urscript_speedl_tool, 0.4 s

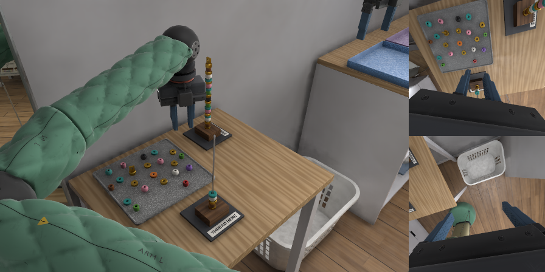R 481 348 972, 0 100 0, 80 0 60, 110. L -51 512 738, 1 100 -1, 96 0 28, 29. Base. Camera 712, 1 60 80, 100 -1 0

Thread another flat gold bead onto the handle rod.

speedl(in_tool([0.000, 0.001, 0.001, 0.00, 0.00, 0.00]), a=5) # right
rq_move(0) # right
speedl(in_tool([0.107, -0.027, 0.171, 0.00, -0.01, 0.17]), a=5) # left
rq_move(188) # left
set_base([0.000, 0.000, 0.000])
